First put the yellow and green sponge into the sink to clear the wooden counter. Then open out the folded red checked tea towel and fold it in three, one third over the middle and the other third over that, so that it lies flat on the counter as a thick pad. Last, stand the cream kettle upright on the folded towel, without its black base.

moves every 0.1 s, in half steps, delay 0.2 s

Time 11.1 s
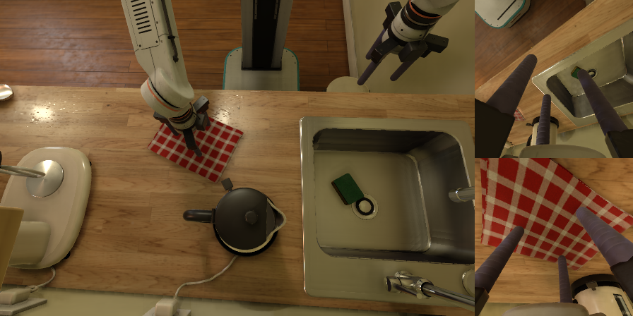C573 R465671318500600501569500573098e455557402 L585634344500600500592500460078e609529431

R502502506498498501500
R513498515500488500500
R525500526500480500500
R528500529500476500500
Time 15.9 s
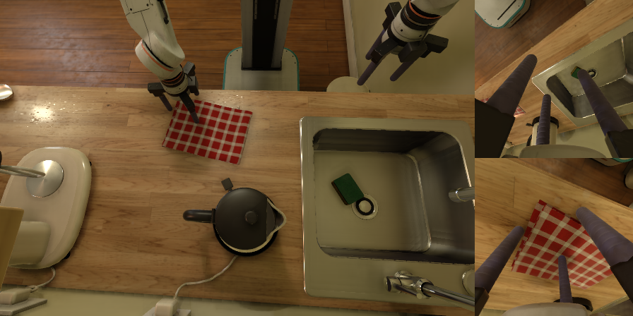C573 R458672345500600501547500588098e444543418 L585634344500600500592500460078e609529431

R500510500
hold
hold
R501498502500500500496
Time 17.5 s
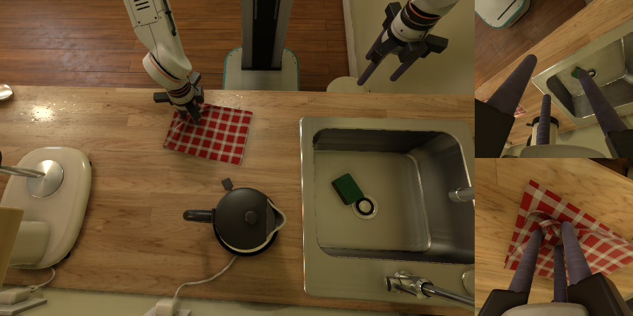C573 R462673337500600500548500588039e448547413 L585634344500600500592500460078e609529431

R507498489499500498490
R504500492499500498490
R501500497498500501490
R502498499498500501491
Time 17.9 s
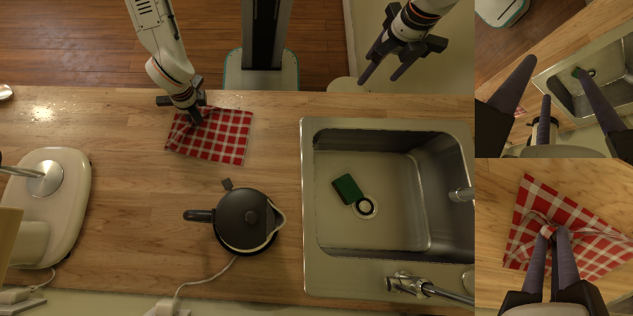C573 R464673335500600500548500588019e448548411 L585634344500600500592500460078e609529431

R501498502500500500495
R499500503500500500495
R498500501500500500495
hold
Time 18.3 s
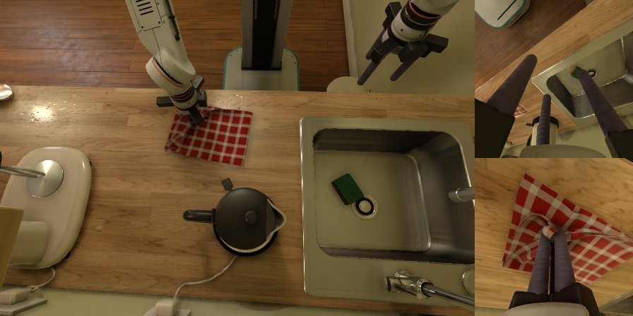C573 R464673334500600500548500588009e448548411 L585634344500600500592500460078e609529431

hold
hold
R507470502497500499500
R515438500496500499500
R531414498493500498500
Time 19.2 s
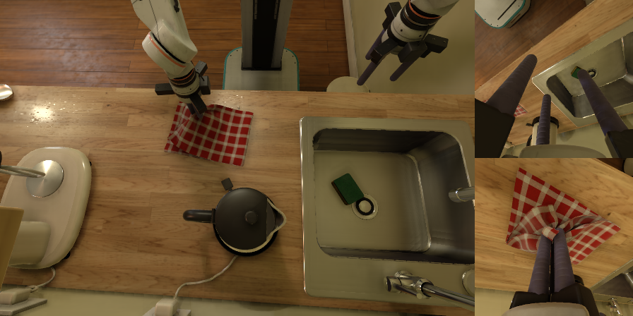C573 R472654333502600494548504588009e452538421 L585634344500600500592500460078e609529431

R598448490492500496500
R606464491492500496500
R611484492492500496500
R609506492492500496500
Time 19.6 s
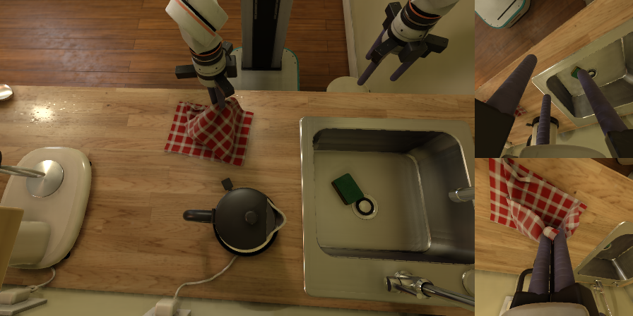C573 R493640331505599488548508587009e463535423 L585634344500600500592500460078e609529431

R606526495492500494500
R599546495490498495500
R589562496490498495500
R575580499492500494500
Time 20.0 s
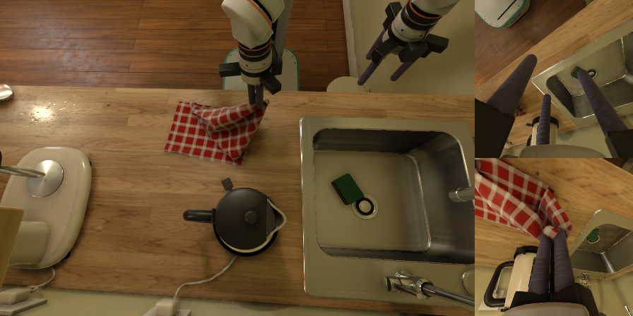C573 R517643329507598483548512587009e477538420 L585634344500600500592500460078e609529431

R559588500490500495500
R538582500
R519564500492500496540
R511530501495500497540
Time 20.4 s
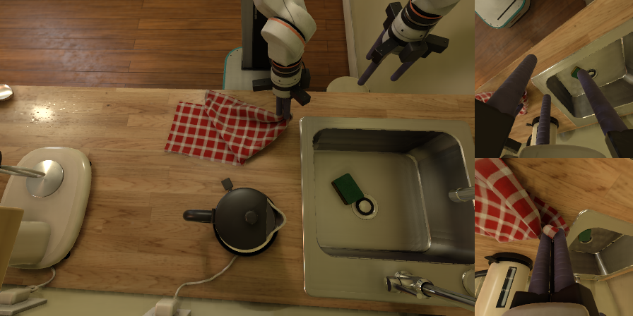C573 R534661329510597477548515586009e489545414 L585634344500600500592500460078e609529431

R507498502497500499540
R503474503499500498540
R497458505500500500540
R476436510503500501523
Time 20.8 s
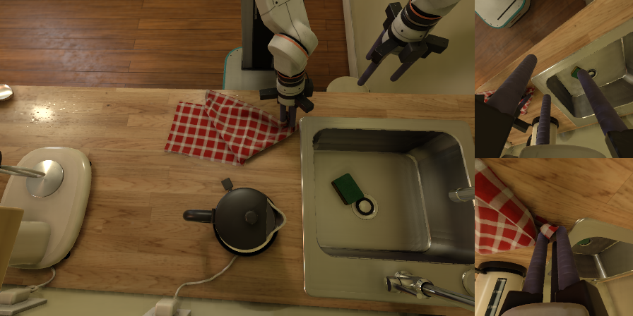C573 R537667328511596475548517586045e490546414 L585634344500600500592500460078e609529431

R452422520508498504509
R428426525509498503500
R414442526509498503500 L491498505
R405458524509498503500 L465502507500504500500
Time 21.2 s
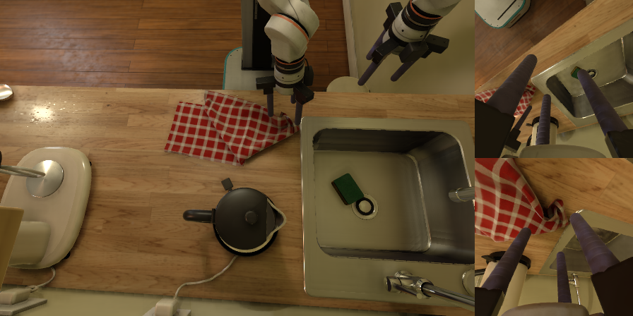C573 R530652331509597478547515587076e481538420 L585634344500600500592500460078e609529431

R400472524510498505505 L435506513500510500500
R395484521510498505500 L421510515500512500500
R393492520510498505500 L419510516500510500500
R394502522510498505500 L421510515500510500500
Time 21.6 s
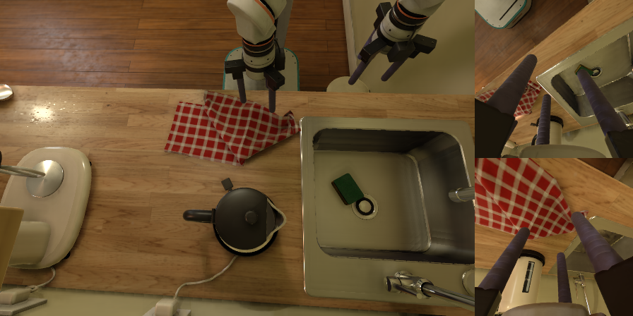C573 R509644335507598484546511588081e467533425 L575635346500600500589500455078e604528429

R395508521508498506505 L423508514500512500500
R397518519508498504500 L423508514500512500500
R401526517508498504503 L423510516498512501500
R404538516510498505500 L423510514499512503500
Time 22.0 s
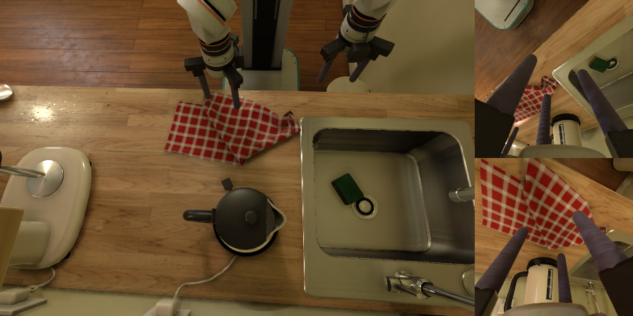C573 R486645339504599491544507590086e454534427 L558638348501600500585500448078e594528427

R413548516510498505500 L423508514501510502500
R424564512508498506500 L425510514500510500500
R440570511506500506500 L429510514500510500500e467512481
R467544509503500503500 L457504510501506502500
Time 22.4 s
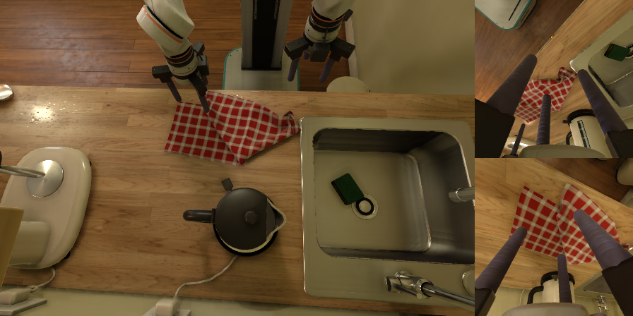C573 R465655342502600498542501591089e445538424 L540640351501600500581500441078e585529425

R493510504501500502505
R503496503
hold
hold
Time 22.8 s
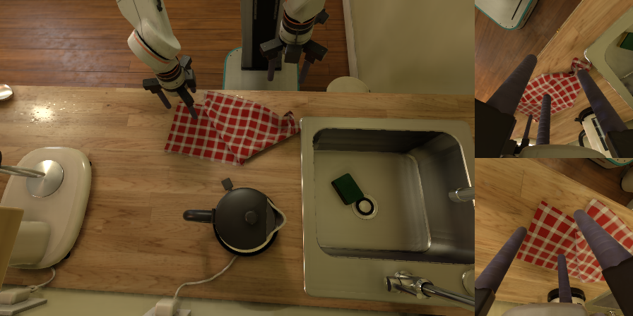C573 R459663343500600500542500591094e443540421 L532642352500600500578500438078e583530423

hold
hold
hold
R503496503500500500503
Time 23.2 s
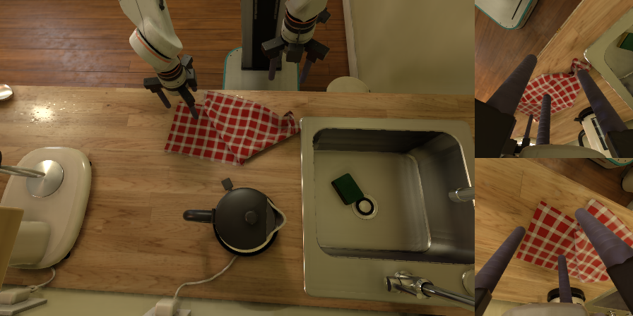C573 R459663343500600500542500591094e444541421 L532641352500600500578500438078e583530423

L504498501
R503498501500500500496
L503500501
hold
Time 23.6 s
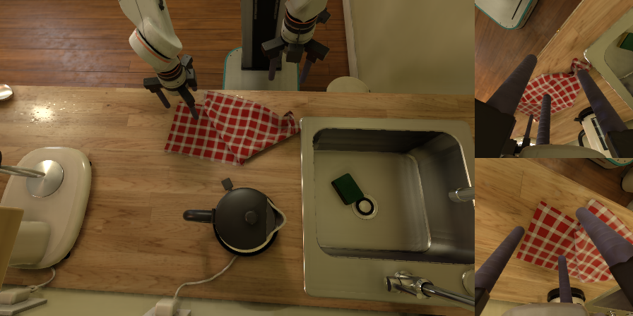C573 R459663343500600500542500591097e444541421 L533641352500600500578500438078e583530423

hold
hold
hold
R496514501
R489532499500498500500
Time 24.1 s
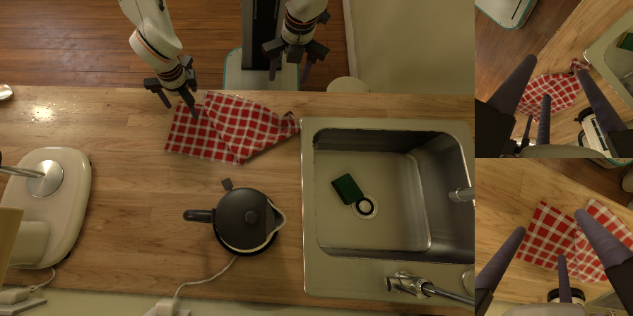C573 R459663343500600500542500591092e444541421 L533642352500600500578500438078e583530423

R487536498
R491528497501500502500
R494520500
R496512501
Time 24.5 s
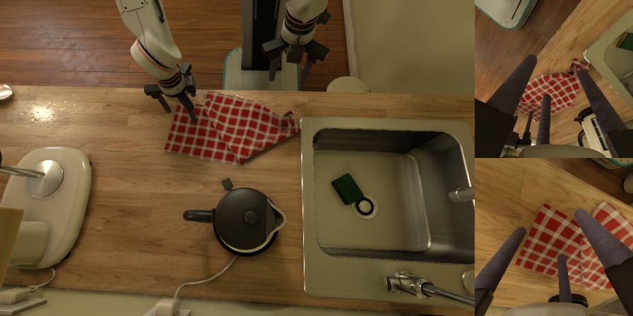C573 R456671342499600501542499591092e443544417 L533642352500600500578500438078e583530423

hold
R501500502
hold
hold
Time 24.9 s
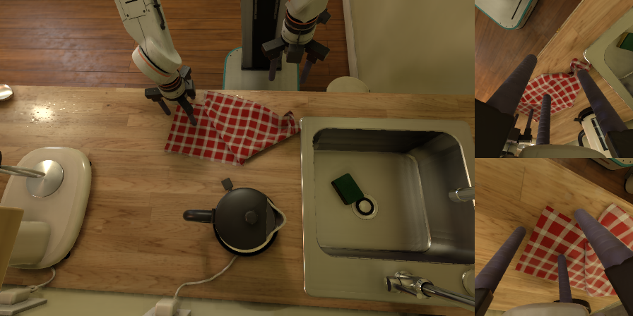C573 R455673342499600501542500591092e443545416 L533642352500600500578500438078e583530423

R503504501500498500500
R504508501
R503506501
R501502504500498500500
R501502504
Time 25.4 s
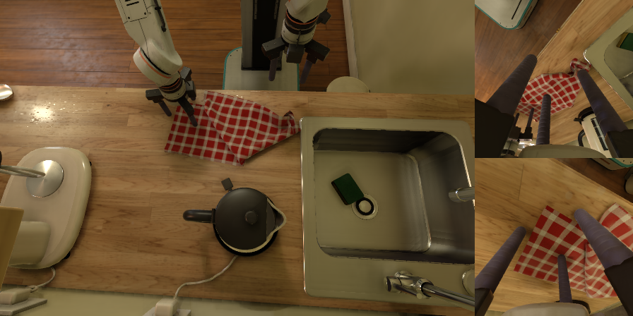C573 R456674342499600501541500591091e443546416 L533642352500600500578500438078e583530423

R501502504500500500500
hold
hold
R503498501500500500496
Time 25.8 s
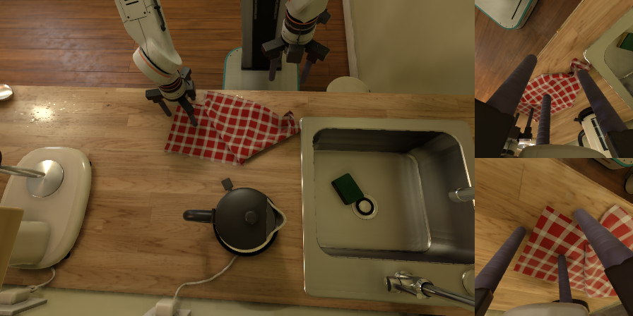C573 R456674342500600500540500592092e442546416 L533642352500600500578500438078e583530423

R504494499500500500482
R507496496
R510498493500500500487
R511498490
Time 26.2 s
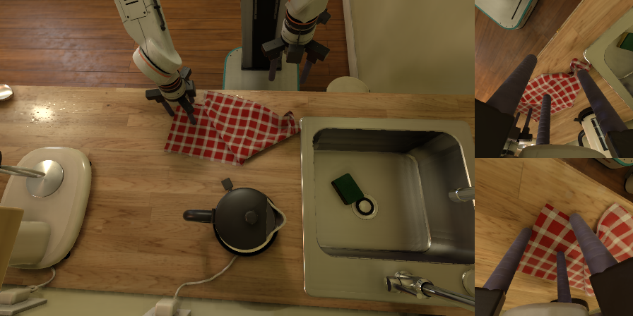C573 R456673341500600500540500592074e442546416 L533642352500600500578500438078e583530423

R510496491500500500490
R510498491500500500490
R510498491500500500490
R510498491500500500490
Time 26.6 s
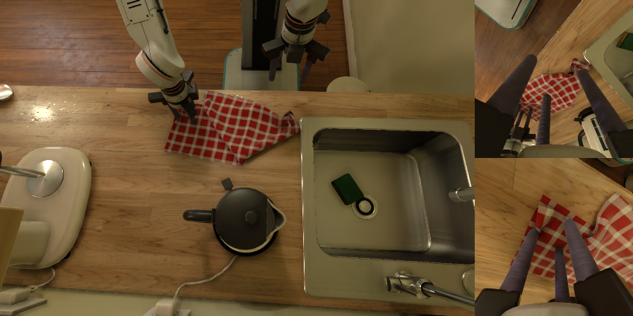C573 R458673339500600500540500592051e443547414 L533642352500600500578500438078e583530423

R511498490500500500490
R511498490500500500490
R509498489498500501490
R510498491498500501490
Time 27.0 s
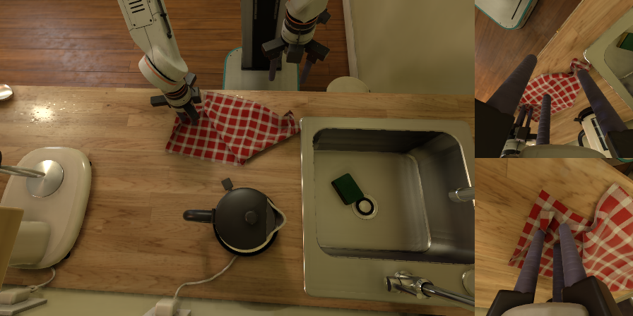C573 R461673336500600500540500592031e445548412 L533642352500600500578500438078e583530423

R510498491500500500490
R506498494500500500490
R503498497500500500495
R503498501500500500495
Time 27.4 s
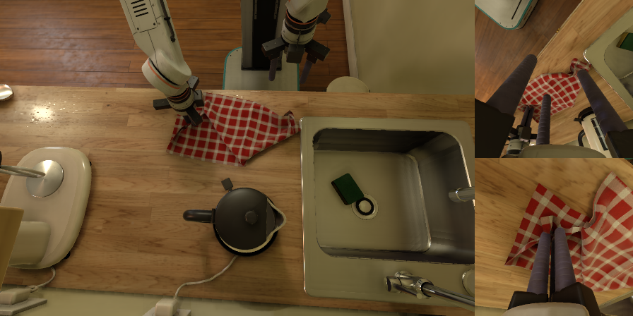C573 R462673334500600500540500592011e446549411 L533642352500600500578500438078e583530423

R503498501500500500495
R503498501500500500495
R503498501500500500495
R501496502499504498500
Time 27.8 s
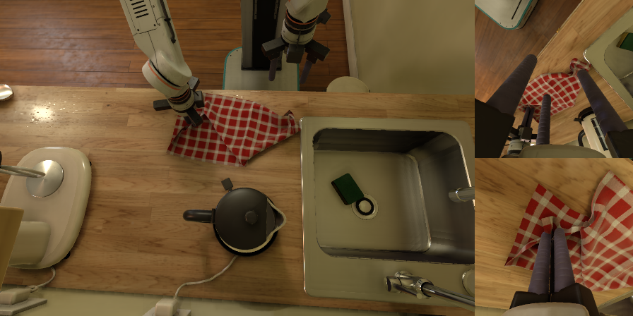C573 R462673333500600500540500592009e446550410 L533642352500600500578500438078e583530423

R501482496504524492500
R501466489512548486500e482516491
R498456480519566479500
R495454472519576475500 L492498501500502500504
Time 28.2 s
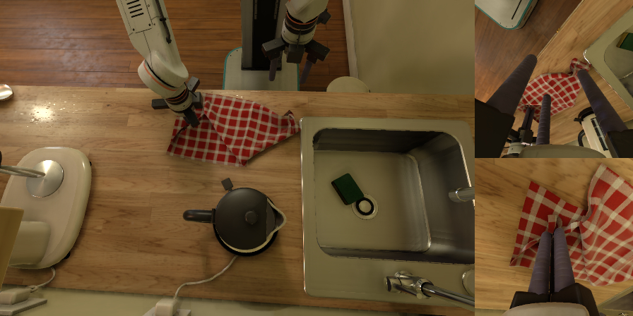C573 R462670332506600504557493582009e445550410 L533642352500600500578500438078e583530423

R493454466519578473500 L448496494500506500500
R492458463519578473500 L401496486498510501500
R488464458521580472500 L379498482499512498500
R487468454521580472500 L375500484500512500500
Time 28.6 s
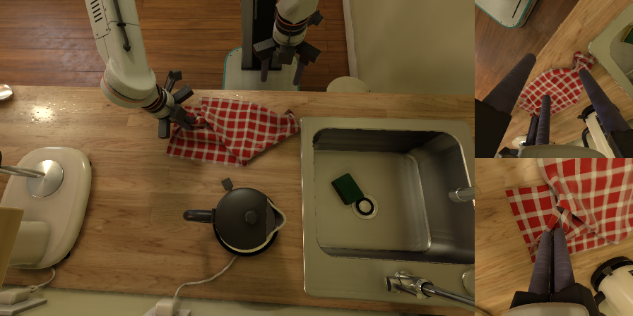C573 R461660324530595508589470534009e439555408 L521641350500600500575500434082e576533420

R487472452519580475490 L377502485499514503500
R488476451519580475500 L382504486499514503500e433564454
R487480452517576476500 L386510486498512501500e449578439
R485486452516572478500 L395514486498510501500e459590431
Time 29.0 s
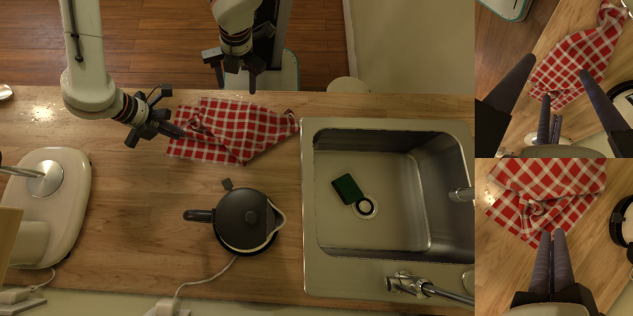C573 R457654313550586498582451471009e434561406 L493642346501600501568500427082e559544412

R492490469510548484500 L431510489499508503500e482572443
R499494490 Le509544457
R503494501500502500500 L504496501e523528467
L507496502e521528468
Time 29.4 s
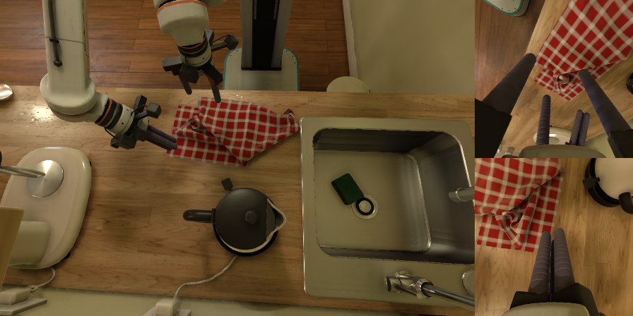C573 R455653305558580485560446441009e432563406 L477645344501600501564500423082e555558400

Le519534467
Le517536469
R501500502 Le516536472
Le514536472
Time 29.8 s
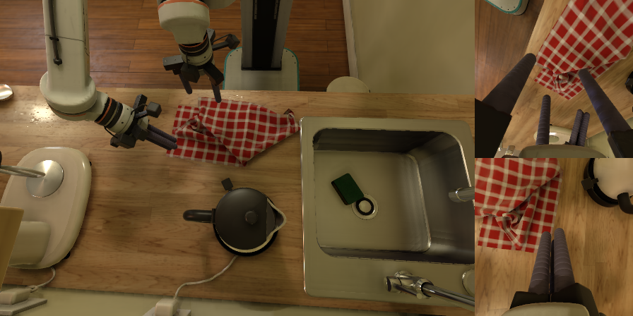C573 R455652306557581486561447441009e432563406 L478644344500600500564500423082e561563394

Le512538473
Le510540474
Le509542476
R499498498501508497500 L490504501500500500505e492544482
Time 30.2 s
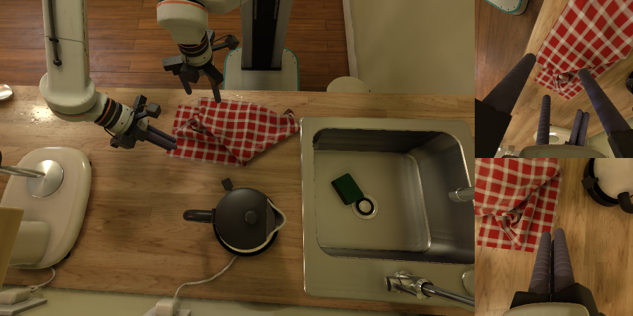C573 R455652306557581486561447441009e432563406 L478644343500600500564500423082e565570389

R494494481507532489500 L456516495500504500500e449552493
R487492466512552484500 L428526492500508500500e410558508
R483496461513558481500 L420548492500510500503e401566517
R486494463513556481500 L430576491498512501500e409578519
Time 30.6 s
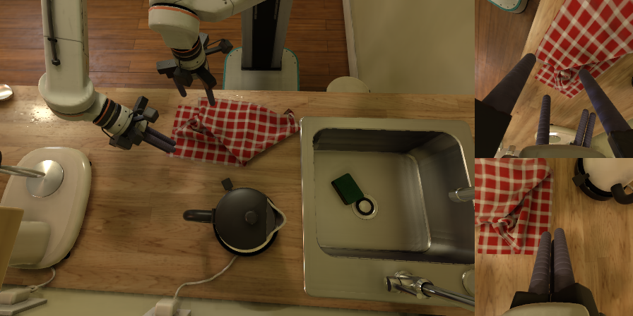C573 R453652301559578477542447427009e431563406 L469648342500600501562500421082e556580388

R493494471510542486500 L455570496498510501500e433568515
R500496487504520494500 L483534499
hold
hold
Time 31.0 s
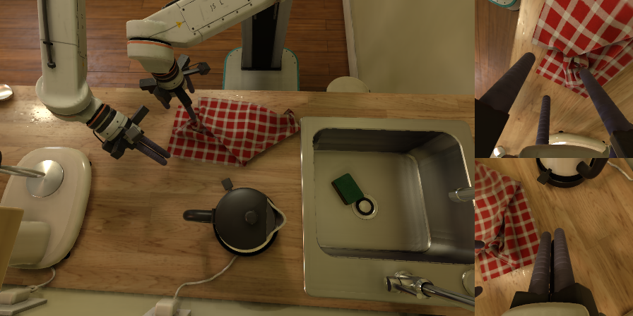C573 R451651295558574465512450414009e431563406 L458661340501600501557500418085e543591390

hold
hold
hold
hold
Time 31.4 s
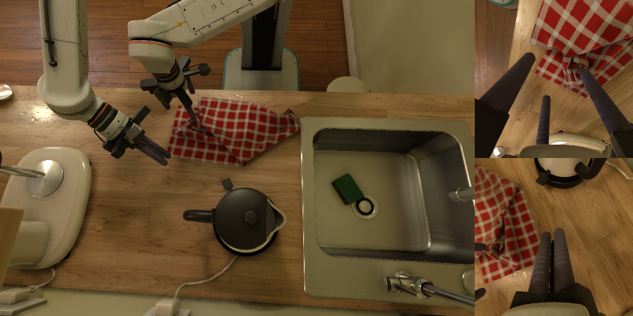C573 R451651295558574465512450414009e431563406 L458660340500600500557500418085e543591390

hold
hold
hold
hold
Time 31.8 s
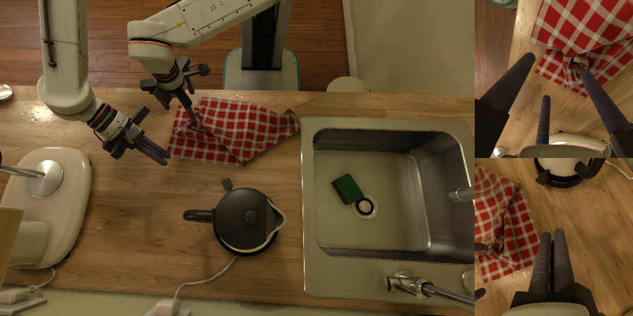C573 R451651295558574465513450414009e431563406 L458660340500600500557500418085e543591390

R505496503
hold
hold
hold
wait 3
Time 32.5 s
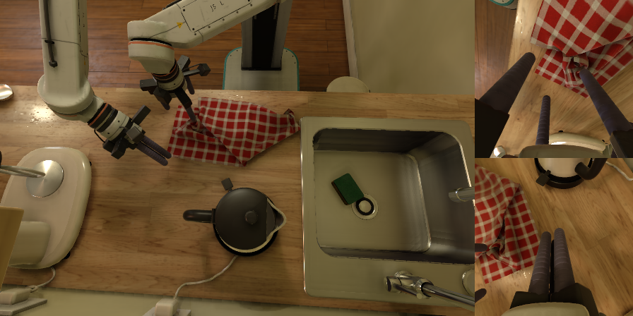C573 R451651295558574465513450414009e431563406 L458661340500600500557500418085e543591390

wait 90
L535488504498490501505
L566480504498478501500
R505496509501500504514 L587474502500472500500
R506488538504494511505 L599476502502468499500e593460481
R505482568507490521519 L611478500503462501500e604460483
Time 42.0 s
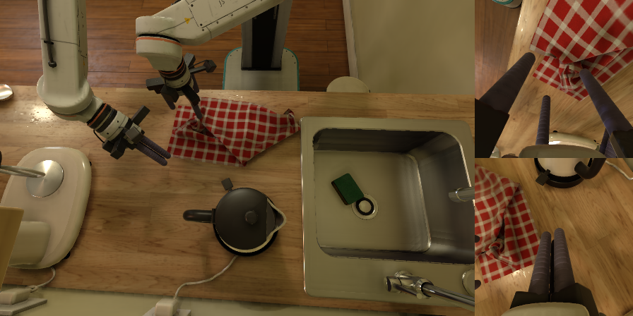C573 R451651295557574465513450414009e432562406 L467658340500600499565499424089e557582386

R510484583510488526500 L620480499502460499500e604460492
R517490587510486526519 L623484498502460499505e601464499
R523500583510486526500 L622492494502460499500e596472505
R524506581510486526517 L622498492502460499500e593478508
